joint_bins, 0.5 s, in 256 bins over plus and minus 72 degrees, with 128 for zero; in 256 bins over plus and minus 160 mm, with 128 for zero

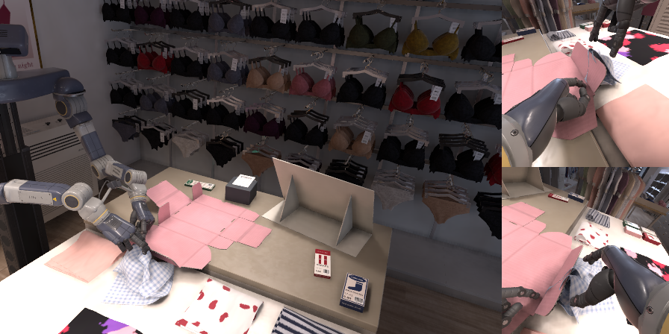R joints 21 69 -70 49 60 -45 31, 728 -102 84, 6 35 -94, 100 0 6, 83, tips 15 -2 125, 23 95 127, 6 96 125, -10 40 66, -21 39 59. L joints 3 32 -21 68 34 -54 14, 613 4 2, -3 -53 -85, -99 12 -3, 0, tips 33 -78 95, 29 -110 121, 5 -40 64, -10 -37 59, -22 -37 54. Torso joints 610. Base. Camera 1460 -783 820, -40 82 -41, 88 46 7

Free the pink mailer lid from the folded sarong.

121 123 129 117 127 136 125 225 128 129 127 128 126 128 128 128 128 128 128 128 128 128 128 128 128 128 128 128 128 128 0 128 128 128 128 128 128 128 128 128 128 128 128 128 128 128 128 128 128 128
